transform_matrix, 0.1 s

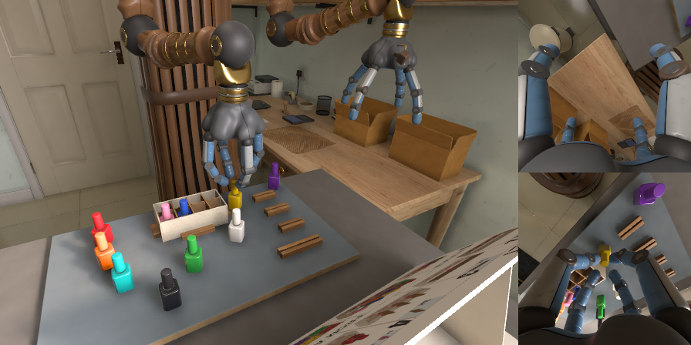R 525 -207 106, 0 -1 -100, 99 -12 0, 30, tips 0 -25 179, 25 0 179, 0 25 179, -25 0 179. L 599 222 217, 0 -1 -100, 0 -100 1, 195, tips 0 110 179, 110 0 179, 0 -110 179, -110 0 179. Camera 1020 -528 445, -68 54 -49, 61 79 2
right matrix: 0.119 0.993 -0.001 0.525 0.993 -0.119 -0.007 -0.207 -0.007 0.000 -1.000 0.106; gripper: 0.030; thumb: 0.000 -0.025 0.179; index: 0.025 0.000 0.179; middle: 0.000 0.025 0.179; ring: -0.025 0.000 0.179
left matrix: 1.000 -0.001 0.003 0.599 -0.001 -1.000 -0.006 0.222 0.003 0.006 -1.000 0.217; gripper: 0.195; thumb: 0.000 0.110 0.179; index: 0.110 0.000 0.179; middle: 0.000 -0.110 0.179; ring: -0.110 0.000 0.179

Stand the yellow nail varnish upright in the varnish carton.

right matrix: 0.118 0.993 0.001 0.524 0.993 -0.118 -0.007 -0.207 -0.007 0.002 -1.000 0.096; gripper: 0.031; ring: -0.026 0.000 0.179
left matrix: 1.000 -0.001 0.003 0.599 -0.001 -1.000 -0.006 0.222 0.003 0.006 -1.000 0.218
